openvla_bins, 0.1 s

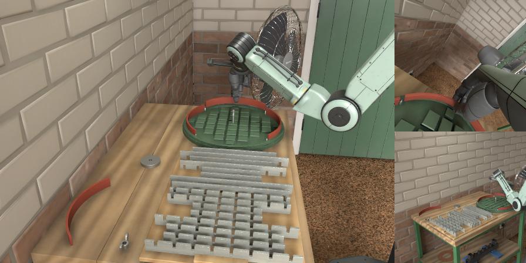R 143 -128 1306, 3 84 55, 19 -54 82, 0, tips 19 47 148, 31 64 150, 8 65 150, -14 52 67. Base. Camera 514, -1 -90 -44

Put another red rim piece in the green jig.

128 129 128 127 129 128 0 128 128 128 128 128 128 128 128 128 128 128 128 128 128 128
